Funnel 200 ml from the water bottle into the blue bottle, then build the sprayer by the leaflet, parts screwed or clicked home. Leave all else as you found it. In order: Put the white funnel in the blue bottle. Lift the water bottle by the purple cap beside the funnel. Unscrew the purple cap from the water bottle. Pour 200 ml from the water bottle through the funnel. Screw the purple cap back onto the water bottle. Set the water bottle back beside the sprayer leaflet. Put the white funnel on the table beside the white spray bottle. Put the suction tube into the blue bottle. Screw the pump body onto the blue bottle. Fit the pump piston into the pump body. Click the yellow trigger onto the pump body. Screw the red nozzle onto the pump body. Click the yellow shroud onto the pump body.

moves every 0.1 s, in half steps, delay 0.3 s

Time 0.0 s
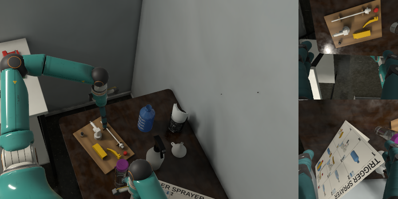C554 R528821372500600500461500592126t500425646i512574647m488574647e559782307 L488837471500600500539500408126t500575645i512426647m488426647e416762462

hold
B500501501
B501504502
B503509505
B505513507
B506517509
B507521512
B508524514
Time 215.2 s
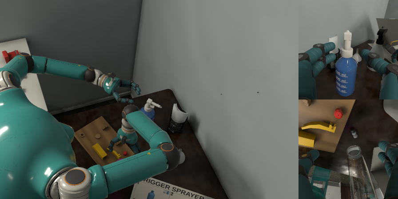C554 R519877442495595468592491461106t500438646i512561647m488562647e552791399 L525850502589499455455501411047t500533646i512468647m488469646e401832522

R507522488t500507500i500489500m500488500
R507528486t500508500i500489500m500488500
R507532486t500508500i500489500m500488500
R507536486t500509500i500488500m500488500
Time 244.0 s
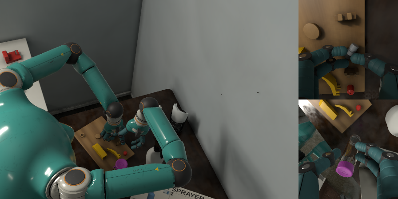C554 R522847440475595482597525496026t500478646i512521647m488521647e559780380 L504895473499600500585500553003t500512629i512491631m488494629e455802517

R492512520497520505500i500499500 L502468501484544483500
R491516525497522507500t500501500 L504478501481552480500
R492514527496524507500m500499500 L504482501480556478500
R492512528496524509500t500504499i500497499m500496499 L502484501482556473500e454496525
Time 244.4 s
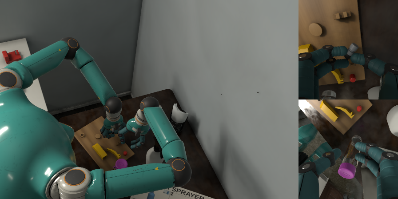C554 R521848443471594483596527488025t500479646i512521647m488520647e559781382 L505887473506600493593497538003t500512629i512491631m488494629e449797523

R490508529496524509500t500501500i500499500m500499500 L500486502481554470500e452498523
R488504529496526511500i500499500 L500488500482554467500
R488502529495526514500m500499500 L498488499484554465500
R488500529495524514500t500501500i500499500m500499500 L495488497485552460500
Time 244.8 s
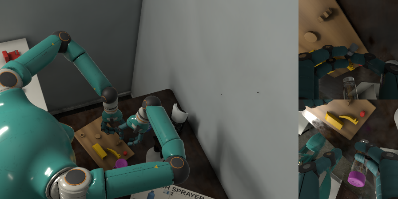C554 R519851449463592486590532471021t500481645i512519646m488518646e558785386 L506883473517595474598482499003t500512629i512491631m488494629e440796528

R488500529495524515500t500501500 L495490495486548458500
R489504531495526515500t500504499i500497499m500497499 L492492494488548456500
R489510531493526516500t500501500i500499500m500499500 L490492494489546453500
R488516529494524518500t500499500m500501500 L488492494491544451500
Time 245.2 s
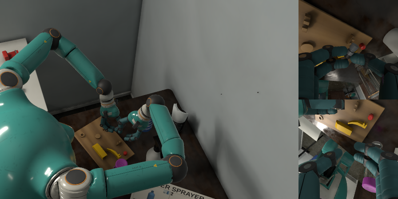C554 R516851455452587491579539453020t500481645i512518646m488518647e557789388 L506880472528584454582454466003t500512629i512491631m488494629e428801532

R488524527492524518500 L488494493495544450500
R488534527491524516500m500501500 L486494491498542447500
R490542527491524516500 L484494491499540445500
R489544525490524519500 L484496491499538445500
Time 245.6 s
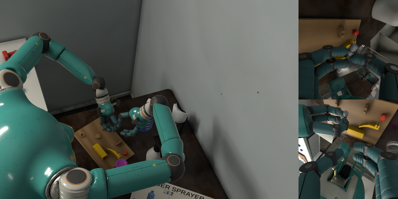C554 R513854462439580497563546437018t500482645i512517646m488517646e555795391 L504878470536568437546428448003t500512629i512491631m488494629e416812531

R489542523492522518500 L486496491500534449500
R493526514494514510500 L492498494501522467500
R497508505
R500500502
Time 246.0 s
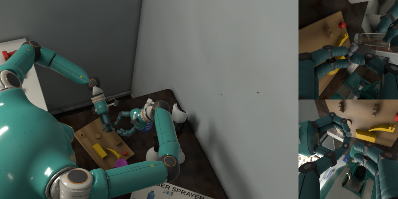C554 R511863468429570503544548424019t500481645i512517646m488518646e552804394 L500876468540552425498418443003t500512629i512491631m488494629e407824527

L500500498
R498502500
R489508498502500501500
R483516498e500506500
